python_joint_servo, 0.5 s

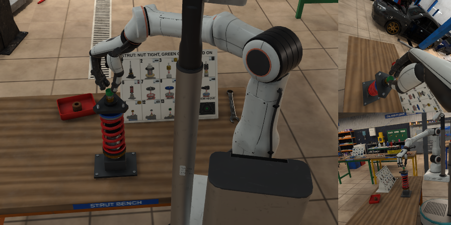R joints -52 -9 114 3 44 -32, 335 448 1079, -2 3 -100, 44 90 2, 17, tips 21 40 177, 34 76 178, 8 80 177, -15 61 79, -31 59 72. Torso joints 465. Base. Camera -739 114 1861, 77 9 -63, 14 -99 2
arm.servo_j([-0.906, -0.149, 1.995, 0.059, 0.769, -0.550])
arm.gripper.move(0.017)
arm.move_thumb(0.021, 0.040, 0.177)
arm.move_index(0.034, 0.076, 0.178)
arm.move_middle(0.008, 0.080, 0.177)
arm.move_ring(-0.015, 0.061, 0.079)
arm.move_little(-0.031, 0.059, 0.072)
torso.move(0.465)
base.move(0.000, 0.000, 0.000)

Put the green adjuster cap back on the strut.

arm.servo_j([-0.969, 0.003, 1.694, -0.078, 0.927, -0.456])
arm.gripper.move(0.053)
arm.move_thumb(0.021, 0.023, 0.177)
arm.move_index(0.034, 0.103, 0.179)
arm.move_middle(0.009, 0.104, 0.178)
arm.move_ring(-0.014, 0.057, 0.087)
arm.move_little(-0.030, 0.056, 0.080)
